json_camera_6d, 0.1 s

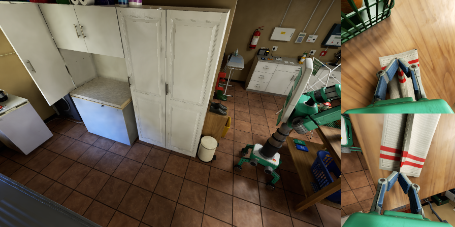R 1653 388 1266, 23 78 59, 75 25 -62, 3. L 1925 191 1519, 39 79 47, 70 8 -71, 3. Base. Camera 2028, 2 -78 -63
{"right": {"position": [1.653, 0.388, 1.266], "rotation": [0.625, -0.581, 0.522, 0.746, 0.246, -0.619], "gripper": 0.003}, "left": {"position": [1.925, 0.191, 1.519], "rotation": [0.596, -0.612, 0.520, 0.700, 0.078, -0.710], "gripper": 0.003}, "base": [0.000, 0.000, 0.000]}

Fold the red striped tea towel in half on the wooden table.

{"right": {"position": [1.651, 0.389, 1.271], "rotation": [0.625, -0.567, 0.537, 0.729, 0.177, -0.661], "gripper": 0.000}, "left": {"position": [1.924, 0.193, 1.522], "rotation": [0.590, -0.610, 0.529, 0.686, 0.033, -0.727], "gripper": 0.001}, "base": [0.000, 0.000, 0.000]}
